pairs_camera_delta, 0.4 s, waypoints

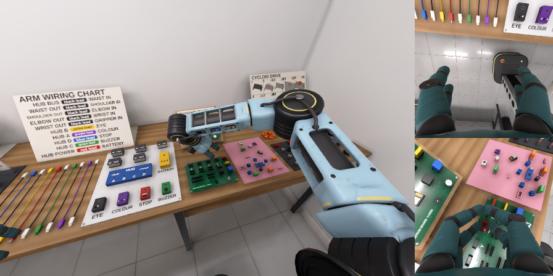R 20 49 592, 48 35 80, 63 49 -60, 0, tips 19 -7 131, 19 6 130, -19 15 132, -19 -12 132. L -435 208 235, 0 77 63, 94 -22 27, 112, tips 19 66 131, 19 -66 131, -19 -66 131, -19 66 131. Base. Camera 1302, 0 -77 -63

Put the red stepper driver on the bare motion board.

R: position x=-68 y=+47 z=-34 rotation rx=-2.3 ry=+13.6 rz=+15.2 thumb thumb_x=+0 thumb_y=+2 thumb_z=-1 index index_x=+0 index_y=-2 index_z=-1 middle middle_x=+0 middle_y=-8 middle_z=-3 ring ring_x=+0 ring_y=+7 ring_z=-2 | L: position x=+0 y=+0 z=+0 rotation rx=+0.1 ry=+0.0 rz=+0.0 | base forward=+0 left=+0 turn_left=+0.0
